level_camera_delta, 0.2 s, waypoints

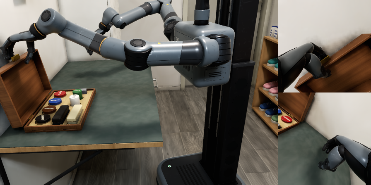R -264 342 1340, 0 100 0, -100 0 -1, 41, tips 16 18 123, 26 75 124, 6 75 125, -15 76 121. L -495 249 933, -37 93 0, 93 37 1, 46, tips 17 -16 124, 26 -78 125, 6 -78 125, -15 -78 121. Base. Camera 1296, -2 41 91, 100 4 0

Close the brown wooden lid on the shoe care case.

R500500500500500499499t500501500i500500500m500500499r500500500 L500501499t500500500i500500500m500499500r500500500 B500500500
